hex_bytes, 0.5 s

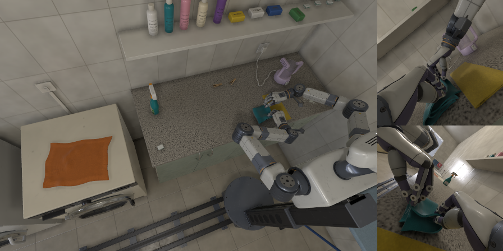R 662 1145 716, -45 88 -11, -86 -47 -20, 1, tips 16 37 126, 22 53 127, 4 52 126, -13 47 122, -28 48 110. L 691 1136 638, -8 83 55, 12 56 -82, 0, tips 15 -39 125, 22 -50 126, 4 -53 126, -13 -47 121, -28 -49 110. Base. Camera 1196, 9 90 42, 100 -10 0

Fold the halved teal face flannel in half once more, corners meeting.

7F97EE8057E48167EFFFF8008008008008008008008008008008008008008008008217FD8257FF7E87DFFFF800800800800800800800800800800800800800800800800800800
